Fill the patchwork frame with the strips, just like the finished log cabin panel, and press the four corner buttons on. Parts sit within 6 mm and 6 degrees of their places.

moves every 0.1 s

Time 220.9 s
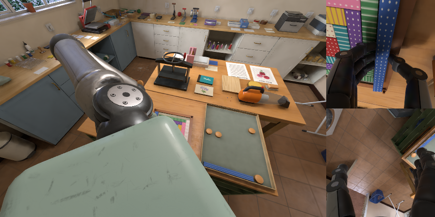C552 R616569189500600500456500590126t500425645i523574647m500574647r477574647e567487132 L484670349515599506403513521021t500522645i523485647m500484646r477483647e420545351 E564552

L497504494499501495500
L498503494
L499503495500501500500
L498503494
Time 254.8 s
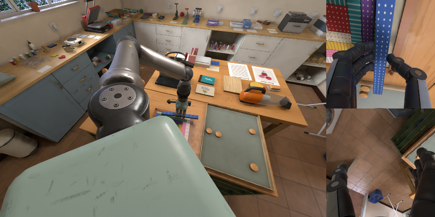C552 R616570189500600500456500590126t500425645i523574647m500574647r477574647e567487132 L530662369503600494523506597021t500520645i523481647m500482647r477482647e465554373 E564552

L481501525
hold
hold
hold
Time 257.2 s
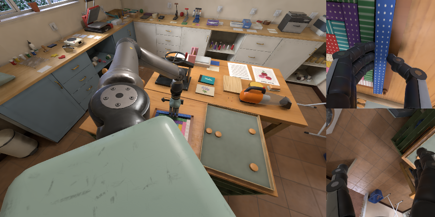C552 R616570189500600500456500590126t500425645i523574647m500574647r477574647e566487132 L523671375500598482526517595021t500520645i523482646m500482647r477482647e465556373 E564552

L497500500t500501500i500499500m500499500r500499500
hold
Li500499500m500499500r500499500
L499500499499501503500t500501500i500499500m500499500r500499500
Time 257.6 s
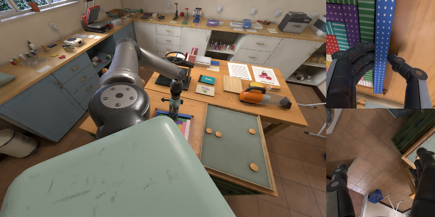C552 R616569189500600500456500590126t500425645i523574647m500574647r477574647e567487132 L522671375500598482525517595024t500522645i523480646m500480647r477480647e465556373 E564552

L499499498498501505500t500503500i500497500m500497500r500497500
L500499497498501504500i500497500m500496500r500496500
L499500496t500503500i500497500
L499500495
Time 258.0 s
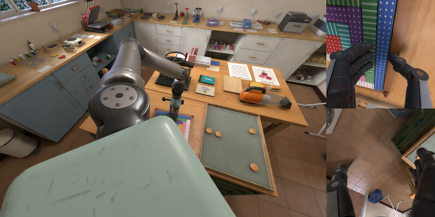C552 R616570189500600500456500590126t500425645i523574647m500574647r477574647e566487132 L522670374495598480526521594030t500525645i523477647m500477647r477477647e468556374 E564552

L498500495
hold
hold
hold
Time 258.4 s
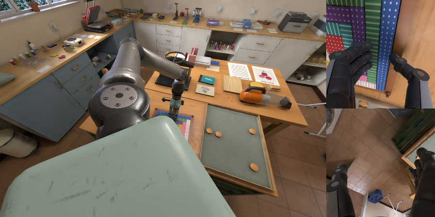C552 R616569189500600500456500590126t500425645i523574647m500574647r477574647e567487132 L522670373495598480526521594032t500526645i523476647m500476647r477476647e468556374 E564552

L500500502
L500498503
L501493503
L501487501501500500500
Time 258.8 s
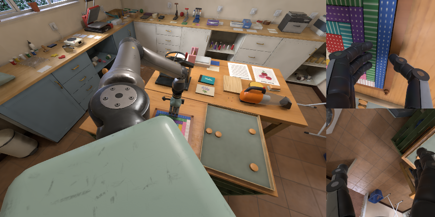C552 R616569189500600500456500590126t500425645i523574647m500574647r477574647e567487132 L522668374495598480526521594032t500526645i523476647m500476647r477476647e468556374 E564552

L500483499504500499500
L499482498507500498500
L498489498
hold
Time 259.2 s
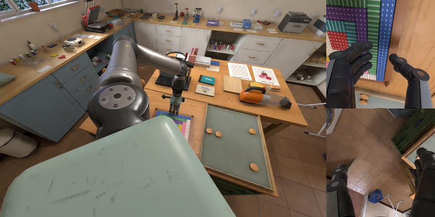C552 R616569189500600500456500590126t500425645i523574647m500574647r477574647e567487132 L522662374496599486526514595032t500526645i523476647m500476647r477476647e463554373 E564552

hold
hold
L524500487501500500500t500501500i500499500m500499500r500499500
L548499475502501499500t500505500i500495500m500495500r500495500
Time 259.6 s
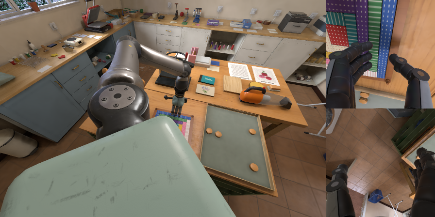C552 R616569189500600500456500590126t500425645i523574647m500574647r477574647e567487132 L530662370497599487526513596032t500526645i523476647m500476647r477476647e467554373 E564552

L559499469503502499500t500508500i500492500m500492500r500492500e554500505
L556500469t500508500i500492500m500492500r500492500
L556500469502501499500
L556501468502502499500
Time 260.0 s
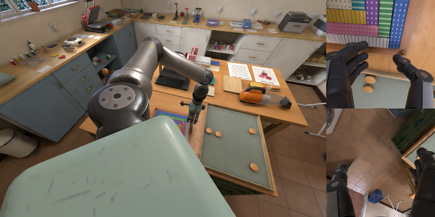C552 R616569189500600500456500590126t500425645i523574647m500574647r477574647e566487132 L554662357497600490529510595048t500534645i523468647m500468647r477468647e489555374 E564552

L555502468503502499500
L554503467
L554502468502501499500e556503480
L556502468503502499500e558502474
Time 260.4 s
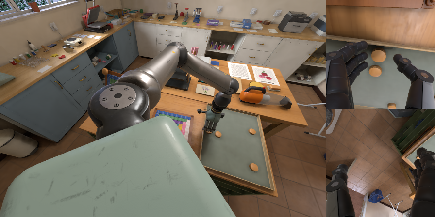C552 R616569189500600500456500590126t500425645i523574647m500574647r477574647e566487132 L578663343497600494531507595049t500534645i523467647m500467647r477467647e514557367 E564552

L557504470503502498500e554505470
L551507474e547508469
L531506484501501499500
hold
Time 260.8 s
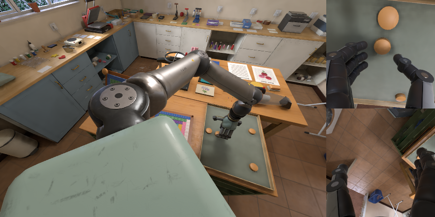C552 R616570189500600500456500590126t500425645i523574647m500574647r477574647e566487133 L595665335498600496532504595049t500534645i523467647m500467647r477467647e533560355 E564552

hold
hold
L499500500
hold
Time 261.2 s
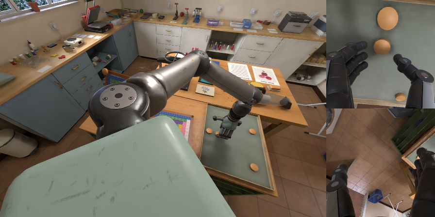C552 R616569189500600500456500590126t500425645i523574647m500574647r477574647e566487132 L596665334499600496533504594049t500534645i523467647m500467647r477467647e534560355 E564552

L500500500
L500500500
hold
hold
hold
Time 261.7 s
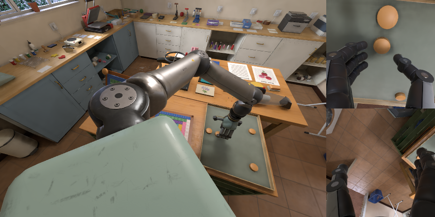C552 R616569189500600500456500590126t500425645i523574647m500574647r477574647e566487132 L596665334499600496533504594049t500534645i523467647m500467647r477467647e534560355 E564552

L496510501
L494518501
L496518501
L499513500
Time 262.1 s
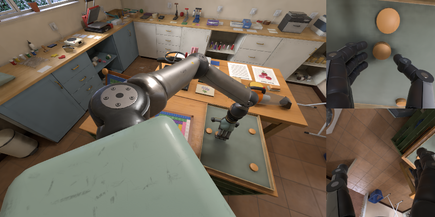C552 R616569189500600500456500590126t500425645i523574647m500574647r477574647e566487132 L595670335499600496533504594049t500534645i523467647m500467647r477467647e534563354 E564552

L499510500
L499509500
L499508500
L499507500
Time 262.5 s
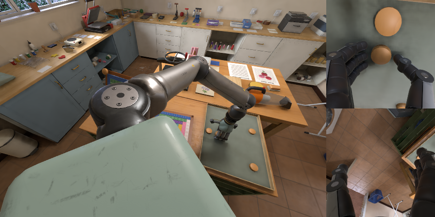C552 R616570189500600500456500590126t500425645i523574647m500574647r477574647e566487132 L595674335499600496533504594049t500534645i523467647m500467647r477467647e534565354 E564552

L499504500
Lt500498500i500502500m500502500r500502500
Lt500495500i500505500m500505500r500506500
Lm500505500
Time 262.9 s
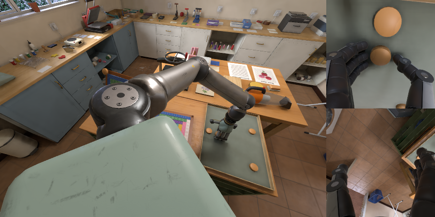C552 R616570189500600500456500590126t500425645i523574647m500574647r477574647e566487132 L595675335499600497533503595047t500533645i523469647m500469647r477469647e534565354 E564552

Lt500495500i500505500m500506500r500506500
Lt500495500i500505500m500506500r500505500
Lt500495500
Lt500495500i500503500
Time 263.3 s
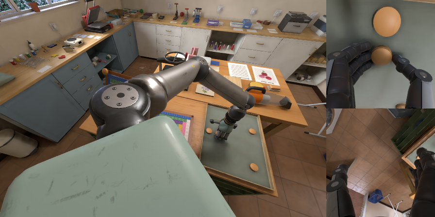C552 R616570189500600500456500590126t500425645i523574647m500574647r477574647e566487132 L595674335499600497533503595039t500531645i523474647m500474647r477475647e534565354 E564552

Lt500496499i500501500m500502499r500502499
Lt500492498i500503499m500505499r500504499
Lt500487496i500505498m500507498r500506498
Lm500508498
L498498499t500487497i500504499m500510498r500505499
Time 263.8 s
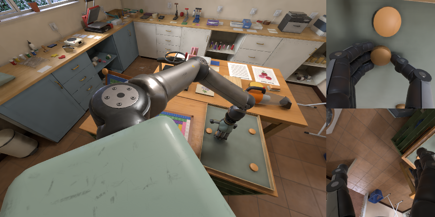C552 R616570189500600500456500590126t500425645i523574647m500574647r477574647e566487132 L595675335499600497533503594036t500527644i523480645m500474647r477481645e534566354 E564552

L498492499t500490498
L498477499i500502500m500513497
L497467499t500494498m500511497
L497476500t500496500i500499501m500510498r500499501
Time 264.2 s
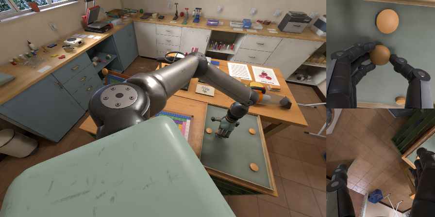C552 R616570189500600500456500590126t500425645i523574647m500574647r477574647e566487132 L594668335499600496533504594035t500525644i523482645m500472648r477484645e532561356 E564552

L498492500t500497500m500509498r500498501
Lt500498500i500498501r500497501
Lt500498499m500508498
Lt500499499i500498500m500507498r500498500
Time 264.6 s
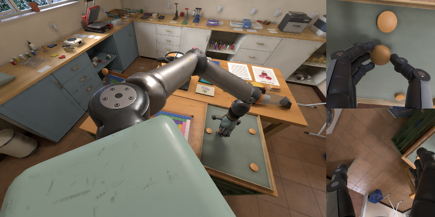C552 R616570189500600500456500590126t500425645i523574647m500574647r477574647e566487132 L594664335499600496533504594036t500527645i523480646m500473648r477481646e532560357 E564552

Li500498500r500498500
L498501500
L498501500t500495499i500501500m500508498r500501500
Lt500491499i500503500m500509498r500503500
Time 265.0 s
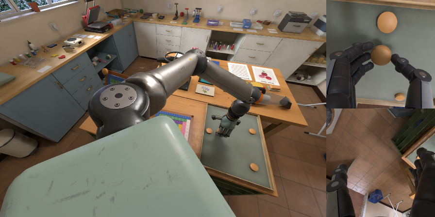C552 R616569189500600500456500590126t500425645i523574647m500574647r477574647e566487132 L594664335499600496533504594037t500528645i523479646m500474647r477480646e532560357 E564552

Lt500490498i500503499m500510498r500504499
hold
Lt500493498i500501500m500509498r500501500
L488497492500499500500t500497499i500498500m500508498r500498500
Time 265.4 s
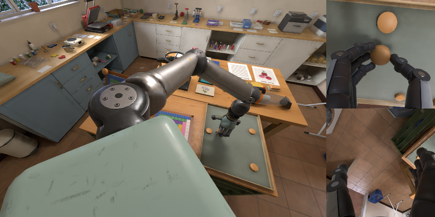C552 R616570189500600500456500590126t500425645i523574647m500574647r477574647e566487132 L594664335499600496533504594036t500526645i523482645m500473647r477483645e532560357 E564552

L470492480t500498500i500498501r500497501e485494512
L457489471500498500500t500498500i500497501m500507499e477493516
L452489468t500498500e478497514
L452491467500498500500e481498511
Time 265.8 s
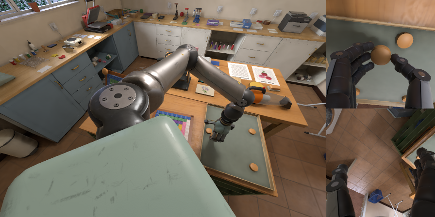C552 R616569189500600500456500590126t500425645i523574647m500574647r477574647e566487132 L578660324499600497530503595037t500528645i523479646m500474648r477481646e523558363 E564552

L454492468500498500500
L454493469r500499500
L452495469500498501500m500505498e491498505
L450494467t500498499e499490502
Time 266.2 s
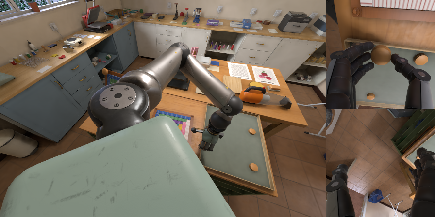C552 R616570189500600500456500590126t500425645i523574647m500574647r477574647e566487132 L557656311500600497528503596036t500528645i523479646m500474648r477480646e517557366 E564552

L452492466499498501500m500505499e504493498
L462496475t500497499
L479505489t500494499i500501500m500507499r500501500
L492509499500500500500t500493498
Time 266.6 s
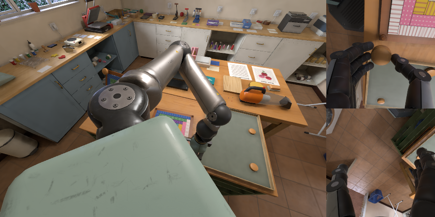C552 R616569189500600500456500590126t500425645i523574647m500574647r477574647e566487133 L542655301499600497526503597037t500529645i523479646m500474647r477480646e518557366 E564552

Lr500502500
L499502501t500494499r500501500
Lt500496499m500507498
Lt500497500r500499500
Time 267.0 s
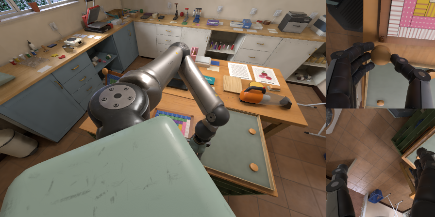C552 R616569189500600500456500590126t500425645i523574647m500574647r477574647e566487132 L542656301499600497526503597036t500528645i523479646m500474648r477481646e517557366 E564552

L497508501i500499500m500506498
L492521504t500498499
L490525506t500497499r500499500
L493520504
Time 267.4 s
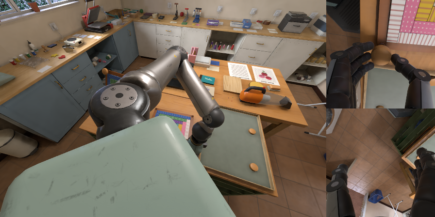C552 R616569189500600500456500590126t500425645i523574647m500574647r477574647e566487132 L539663303499600497526503597036t500529645i523479646m500475647r477480646e514562367 E564552

L497512502t500495499m500506499r500501500
Lt500493499i500501500m500507499
Lm500507498
Lm500508498
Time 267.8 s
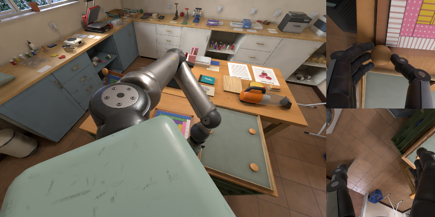C552 R616569189500600500456500590126t500425645i523574647m500574647r477574647e566487132 L539666303499600497526503597036t500528645i523479646m500474647r477481646e513564367 E564552

L499501500t500496499m500507498
L499502499t500497499i500499500m500506498r500499500
L498503498t500498499
L498504498m500505499
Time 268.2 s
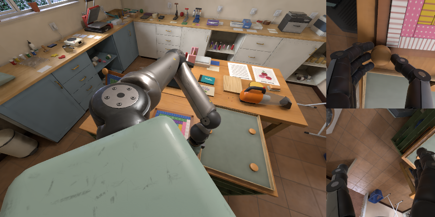C552 R616569189500600500456500590126t500425645i523574647m500574647r477574647e566487132 L539666303499600497526503597036t500528645i523479646m500474647r477481646e514564367 E564552

L499504499m500505499
L499504499t500495499i500501500m500507499r500501500
L499505499t500493499
L499506499m500508498
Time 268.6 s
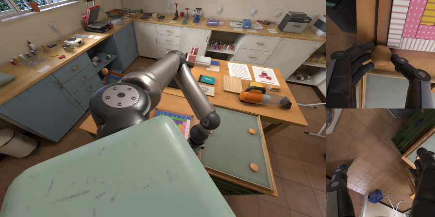C552 R616569189500600500456500590126t500425645i523574647m500574647r477574647e566487132 L539668303499600497526503597036t500528645i523479646m500474647r477481646e514565366 E564552

L499506499
L500506500t500496499m500507498
L500507500t500497499i500499500m500506499r500499500
L499506500
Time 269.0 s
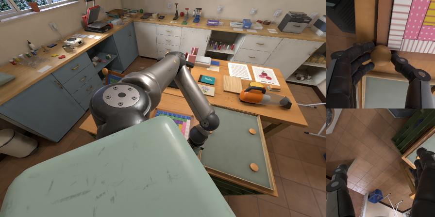C552 R616569189500600500456500590126t500425645i523574647m500574647r477574647e566487132 L539670303499600497526503597036t500528645i523479646m500474647r477481646e514567366 E564552

Lt500498499m500506499
Lt500496500
L499502500t500495499i500501500m500508498r500501500
Lt500494499
hold
Lm500507499
L499501500t500495499
L499499500t500496499
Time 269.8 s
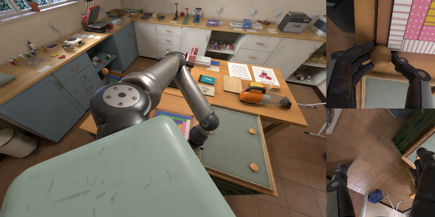C552 R616569189500600500456500590126t500425645i523574647m500574647r477574647e566487133 L539671303499600497526503597036t500528645i523480646m500474647r477481646e514567366 E564552

L499497500m500507499r500499500
L499495500i500499500
L499495500t500497499m500507498
L499495500
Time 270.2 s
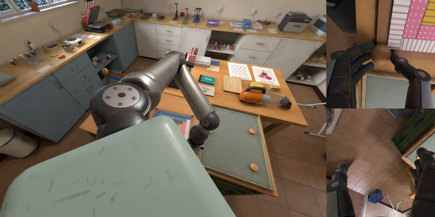C552 R616569189500600500456500590126t500425645i523574647m500574647r477574647e566487132 L539669303499600497526503597035t500528645i523479646m500475647r477481646e514566366 E564552

Lt500498500m500506498
Lt500498500
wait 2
Lm500503500
L499501499t500499500m500501500
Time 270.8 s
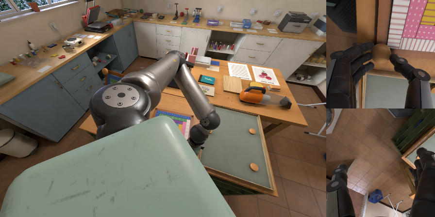C552 R616569189500600500456500590126t500425645i523574647m500574647r477574647e566487133 L539668303499600497526503597033t500527645i523479646m500476647r477481646e514565366 E564552

Lt500501500m500499500
L498500499i500499500r500499500
L498495498t500502500i500498500m500499500r500498500
L498488498m500498500e503489501
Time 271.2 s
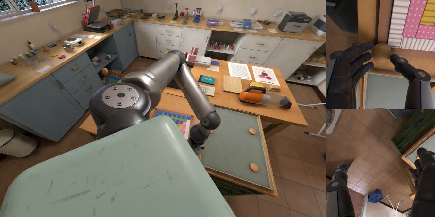C552 R616569189500600500456500590126t500425645i523574647m500574647r477574647e566487132 L538666302499600497526503597035t500528645i523478646m500475647r477479646e514565366 E564552

L499481499t500504500i500494500m500496500r500494500
L499479501t500507500i500491500m500493500r500489500
L499486501t500508500i500490500m500492500r500488500
Lt500506500
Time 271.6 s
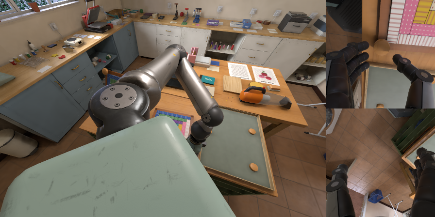C552 R616570189500600500456500590126t500425645i523574647m500574647r477574647e566487132 L538659303499600497526503597046t500533645i523470646m500469647r477471646e514560367 E564552

Lt500503500
hold
hold
hold
L520500519500494500500t500498500i500501500m500501500r500501500
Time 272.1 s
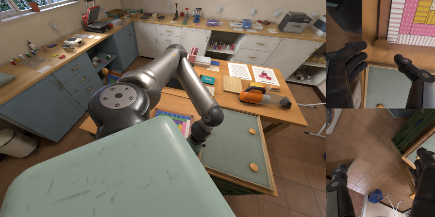C552 R616570189500600500456500590126t500425645i523574647m500574647r477574647e566487132 L538659302499600497526503597051t500536645i523466646m500466647r477466646e514560367 E564552

L542500539500487500500t500494499i500503500m500503499r500503500
L549502546500484500500t500499500i500501500m500501500r500501500
L546505544500485500500e501494500
L546506543500485500500e506497498
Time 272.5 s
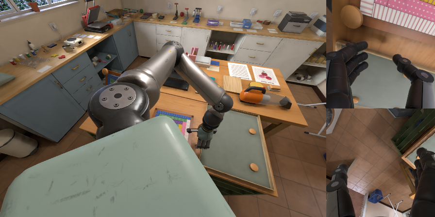C552 R616570189500600500456500590126t500425645i523574647m500574647r477574647e566487132 L558660320499600496505504600048t500533645i523468646m500467646r477468646e511557368 E564552

L547507543500485499500e510500496
L546511544500485499500e516503493
L543513541501486499500
L526510525501492499500
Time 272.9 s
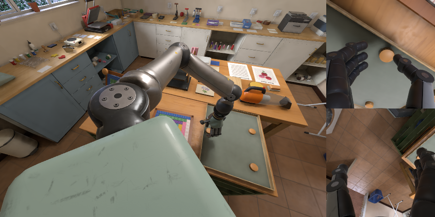C552 R616570189500600500456500590126t500425645i523574647m500574647r477574647e566487132 L578664339500600496483504598049t500534645i523468646m500467647r477467646e518558365 E564552

L508503508
hold
L498500499
L499501500500499500500
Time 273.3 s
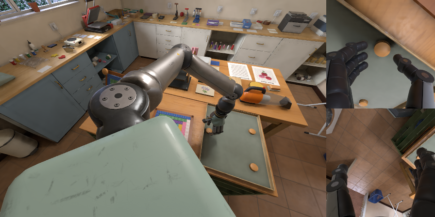C552 R616569189500600500456500590126t500425645i523574647m500574647r477574647e566487132 L580665341501600496481504598049t500534645i523468646m500467647r477467646e519558365 E564552

hold
L499506500
L497514501
L497517502
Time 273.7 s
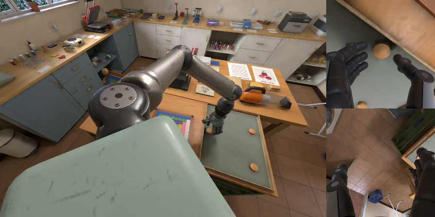C552 R616570189500600500456500590126t500425645i523574647m500574647r477574647e566487132 L580668341501600496480504598049t500534645i523468646m500467647r477467646e519560365 E564552

L499514501
L500510499
L500507499
L500507500
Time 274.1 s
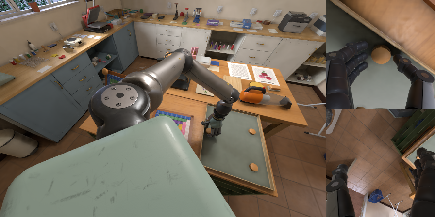C552 R616570189500600500456500590126t500425645i523574647m500574647r477574647e566487132 L580673341501600496480504598049t500534645i523468646m500467647r477467646e520563364 E564552

L500508500
L499507500
hold
hold
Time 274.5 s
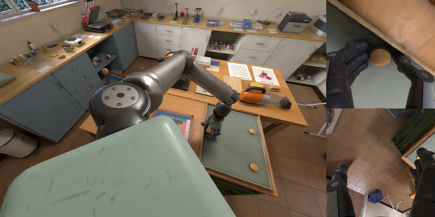C552 R616570189500600500456500590126t500425645i523574647m500574647r477574647e566487132 L580675342501600497480503598049t500534645i523468646m500467647r477467646e521564363 E564552

Lt500499500i500501500m500502500r500501500
Lt500495500i500505500m500505500r500505500
Lm500505500
Li500505500m500505500r500505500
Lt500495500i500505500m500505500r500505500
